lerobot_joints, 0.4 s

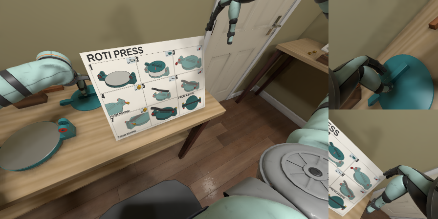R joints 77 98 -26 110 130 -111 73, 457 -350 307, 0 0 -100, 100 0 0, 81, tips 13 -10 103, 18 89 104, 3 89 105. L joints 87 45 -70 85 77 -86 93, 644 117 47, 1 0 -100, -100 -8 -1, 32, tips 12 -17 104, 18 -62 106, 4 -62 105. Torso joints 205. Base. Camera 157 -33 439, 54 -29 -79, -39 -92 7
{"right_j1.pos": 77.0, "right_j2.pos": 97.6, "right_j3.pos": -26.1, "right_j4.pos": 110.0, "right_j5.pos": 129.7, "right_j6.pos": -110.6, "right_j7.pos": 73.4, "right_grip.pos": 100, "right_thumb_x.pos": 12.6, "right_thumb_y.pos": -10.2, "right_thumb_z.pos": 103.3, "right_index_x.pos": 17.8, "right_index_y.pos": 89.0, "right_index_z.pos": 104.3, "right_middle_x.pos": 3.4, "right_middle_y.pos": 89.4, "right_middle_z.pos": 105.3, "left_j1.pos": 87.3, "left_j2.pos": 45.1, "left_j3.pos": -70.2, "left_j4.pos": 84.9, "left_j5.pos": 77.2, "left_j6.pos": -85.8, "left_j7.pos": 92.9, "left_grip.pos": 40, "left_thumb_x.pos": 12.5, "left_thumb_y.pos": -17.0, "left_thumb_z.pos": 104.1, "left_index_x.pos": 17.7, "left_index_y.pos": -61.8, "left_index_z.pos": 105.6, "left_middle_x.pos": 3.5, "left_middle_y.pos": -61.9, "left_middle_z.pos": 104.8, "t1.pos": 205.0, "forward.pos": 0.0, "left.pos": 0.0, "turn_left.pos": 0.0}

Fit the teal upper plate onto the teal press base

{"right_j1.pos": 77.0, "right_j2.pos": 97.6, "right_j3.pos": -26.1, "right_j4.pos": 110.1, "right_j5.pos": 129.7, "right_j6.pos": -110.7, "right_j7.pos": 73.5, "right_grip.pos": 100, "right_thumb_x.pos": 12.6, "right_thumb_y.pos": -10.2, "right_thumb_z.pos": 103.3, "right_index_x.pos": 17.8, "right_index_y.pos": 89.0, "right_index_z.pos": 104.3, "right_middle_x.pos": 3.4, "right_middle_y.pos": 89.4, "right_middle_z.pos": 105.3, "left_j1.pos": 85.3, "left_j2.pos": 44.8, "left_j3.pos": -70.8, "left_j4.pos": 85.2, "left_j5.pos": 75.2, "left_j6.pos": -84.5, "left_j7.pos": 93.3, "left_grip.pos": 40, "left_thumb_x.pos": 12.3, "left_thumb_y.pos": -16.9, "left_thumb_z.pos": 104.1, "left_index_x.pos": 17.7, "left_index_y.pos": -61.8, "left_index_z.pos": 104.8, "left_middle_x.pos": 3.5, "left_middle_y.pos": -61.9, "left_middle_z.pos": 104.8, "t1.pos": 205.0, "forward.pos": -0.1, "left.pos": -0.2, "turn_left.pos": 0.0}
